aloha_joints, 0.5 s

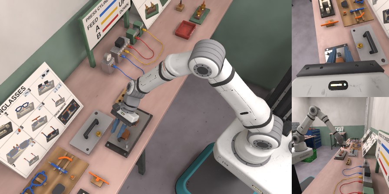R joints 68 38 107 -113 -43 -127, 402 -468 98, 66 5 -75, 8 -100 0, 25. Torso joints 488. Base. Camera 692 -7 1177, -40 -38 -83, -69 73 0
[1.186, 0.666, 1.872, -1.966, -0.753, -2.224, 0.23, 0.488, 0.000, 0.000, 0.000]

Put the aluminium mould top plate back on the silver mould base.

[1.076, 0.573, 1.908, -1.956, -0.369, -1.678, 0.80, 0.488, 0.000, 0.000, 0.000]
